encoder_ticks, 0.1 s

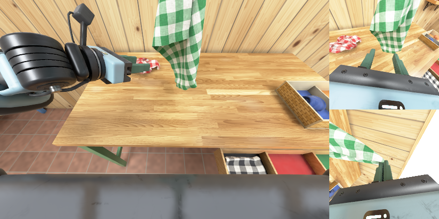R joints 159 6 -76 67 -129 98 -53, 612 -56 1389, 91 -22 -34, 40 34 85, 2. L joints 106 49 -63 134 -131 60 49, 513 79 1050, 69 -59 -42, -65 -76 0, 50. Torso joints 355. Base. Head 0 55. Camera 204 0 1245, 57 0 -82, 0 -100 0
3861,2115,1188,2813,582,3164,1449,2,3259,2608,1332,3577,553,2733,2602,50,355,0,0,2048,2049,2674

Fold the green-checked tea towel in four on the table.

3860,2117,1188,2815,581,3163,1450,0,3256,2543,1313,3583,485,2820,2671,56,355,0,0,2048,2049,2674
